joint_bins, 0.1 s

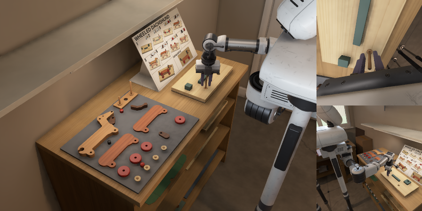R joints 98 96 -89 118 -84 88 -100, 577 -270 57, 0 0 -100, -87 -49 0, 24. Torso joints 620. Base. Camera 88 900 956, 42 -64 -64, -84 -54 -1

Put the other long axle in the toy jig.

128 130 132 127 132 130 127 56 128 128 128 128
